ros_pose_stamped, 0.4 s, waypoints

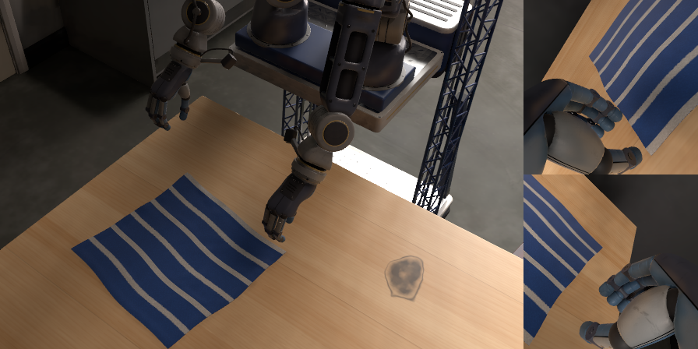R 669 -60 1017, 7 9 -99, 99 -16 6, 30, tips 13 18 104, 18 61 105, 3 61 105, -10 61 102. L 703 236 934, 0 0 -100, -99 13 0, 30, tips 13 -18 104, 18 -61 105, 3 -61 105, -10 -61 102. Camera 1390 689 1910, -56 -41 -72, -60 80 1
right_pose: {position: {x: 0.6687, y: -0.0600, z: 1.0170}, orientation: {x: -0.759, y: -0.648, z: -0.059, w: 0.012}}
right_gripper: {position: 0.0303}
right_thumb: {thumb_x: 0.0127, thumb_y: 0.0181, thumb_z: 0.1045}
right_index: {index_x: 0.0177, index_y: 0.0609, index_z: 0.1052}
right_middle: {middle_x: 0.0034, middle_y: 0.0612, middle_z: 0.1054}
right_ring: {ring_x: -0.0105, ring_y: 0.0615, ring_z: 0.1024}
left_pose: {position: {x: 0.7030, y: 0.2357, z: 0.9344}, orientation: {x: -0.661, y: 0.750, z: 0.000, w: 0.003}}
left_gripper: {position: 0.0304}
left_thumb: {thumb_x: 0.0128, thumb_y: -0.0179, thumb_z: 0.1045}
left_index: {index_x: 0.0177, index_y: -0.0609, index_z: 0.1052}
left_middle: {middle_x: 0.0035, middle_y: -0.0610, middle_z: 0.1054}
left_ring: {ring_x: -0.0105, ring_y: -0.0614, ring_z: 0.1023}

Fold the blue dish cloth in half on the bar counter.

right_pose: {position: {x: 0.6648, y: -0.0392, z: 0.9283}, orientation: {x: -0.753, y: -0.658, z: -0.001, w: 0.001}}
right_gripper: {position: 0.0301}
right_thumb: {thumb_x: 0.0126, thumb_y: 0.0179, thumb_z: 0.1045}
right_index: {index_x: 0.0176, index_y: 0.0607, index_z: 0.1052}
right_ring: {ring_x: -0.0105, ring_y: 0.0613, ring_z: 0.1024}
left_pose: {position: {x: 0.7052, y: 0.2337, z: 0.9293}, orientation: {x: -0.661, y: 0.750, z: 0.000, w: 0.002}}
left_gripper: {position: 0.0301}
left_thumb: {thumb_x: 0.0127, thumb_y: -0.0178, thumb_z: 0.1045}
left_index: {index_x: 0.0176, index_y: -0.0607, index_z: 0.1052}
left_ring: {ring_x: -0.0105, ring_y: -0.0612, ring_z: 0.1023}
